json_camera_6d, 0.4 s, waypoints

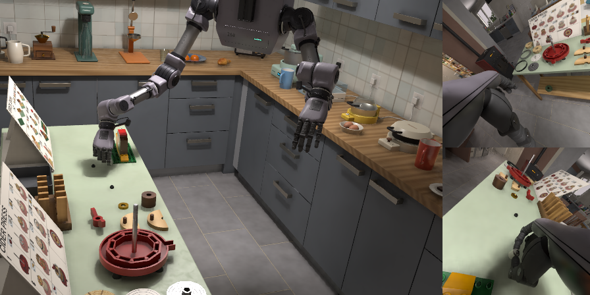R -456 66 1896, -11 91 40, 5 41 -91, 4, tips 15 31 108, 22 58 109, 5 44 73, -11 40 65, -27 38 59. L 258 -22 1490, -10 91 40, 41 -33 85, 96, tips 15 12 123, 26 -105 124, 5 -106 125, -16 -106 122, -40 -102 103. Base. Camera 1730, 10 -91 -40
{"right": {"position": [-0.456, 0.066, 1.896], "rotation": [0.993, 0.075, 0.093, 0.054, 0.407, -0.912], "gripper": 0.004, "thumb": [0.015, 0.031, 0.108], "index": [0.022, 0.058, 0.109], "middle": [0.005, 0.044, 0.073], "ring": [-0.011, 0.040, 0.065], "little": [-0.027, 0.038, 0.059]}, "left": {"position": [0.258, -0.022, 1.490], "rotation": [-0.906, -0.252, 0.341, 0.411, -0.328, 0.850], "gripper": 0.096, "thumb": [0.015, 0.012, 0.123], "index": [0.026, -0.105, 0.124], "middle": [0.005, -0.106, 0.125], "ring": [-0.016, -0.106, 0.122], "little": [-0.040, -0.102, 0.103]}, "base": [0.000, 0.000, 0.000]}

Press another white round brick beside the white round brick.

{"right": {"position": [-0.448, -0.019, 1.891], "rotation": [0.994, 0.113, 0.002, -0.043, 0.397, -0.917], "gripper": 0.000, "thumb": [0.017, 0.039, 0.106], "index": [0.022, 0.051, 0.106], "middle": [0.005, 0.044, 0.069], "ring": [-0.011, 0.040, 0.061], "little": [-0.027, 0.038, 0.055]}, "left": {"position": [0.258, -0.022, 1.490], "rotation": [-0.906, -0.251, 0.341, 0.411, -0.328, 0.850], "gripper": 0.096, "thumb": [0.015, 0.012, 0.123], "index": [0.026, -0.105, 0.124], "middle": [0.005, -0.106, 0.125], "ring": [-0.016, -0.106, 0.122], "little": [-0.040, -0.102, 0.103]}, "base": [0.001, -0.001, 0.000]}
